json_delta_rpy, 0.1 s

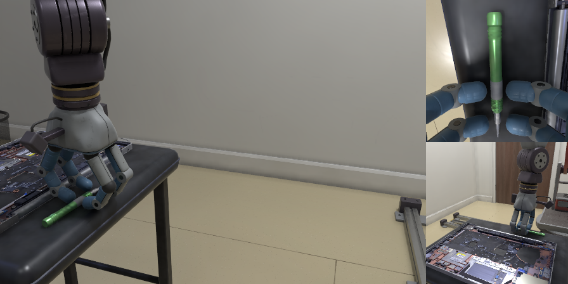R 719 -180 480, 6 -5 -100, 100 -5 7, 17, tips 18 -17 131, 18 16 131, -18 16 131, -18 -16 130. Camera 374 237 751, 31 -89 -34, -94 -33 0

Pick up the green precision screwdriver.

{}
